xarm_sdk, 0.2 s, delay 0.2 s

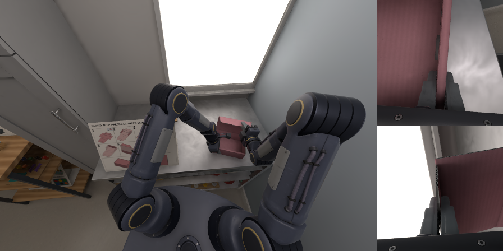R 546 -187 188, 95 22 -21, -22 1 -98, 2. L 437 -90 27, -2 -42 -91, -100 4 0, 9. Base. Head 12 52. Camera 47 15 739, 60 13 -79, 21 -98 0
right.set_servo_cartesian([546.0, -187.0, 188.2, -102.1, 3.4, -77.6])
right.set_gripper_position(18)
left.set_servo_cartesian([437.4, -90.4, 27.1, 179.7, -25.0, -92.4])
left.set_gripper_position(70)
base.move(0.0, 0.0, 0.0)
head.move(12.4, 51.6)

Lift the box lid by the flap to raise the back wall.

right.set_servo_cartesian([537.3, -185.7, 157.0, -101.4, 2.8, -77.5])
right.set_gripper_position(0)
left.set_servo_cartesian([442.0, -91.3, 25.6, 180.0, -25.0, -92.4])
left.set_gripper_position(0)
base.move(0.0, 0.1, 0.0)
